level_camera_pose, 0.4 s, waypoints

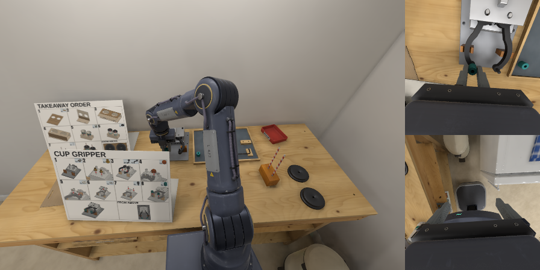R 405 431 -89, 0 100 0, 11 0 -99, 110. L -183 603 504, 0 100 2, 100 0 8, 20. Base. Head 84 45. Camera 685, 0 71 71, 100 0 0
R601608228500600500511500401110 L454651376500600502600500508020 B500500500 E500500

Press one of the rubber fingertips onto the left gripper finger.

L454653376500600501600500508000
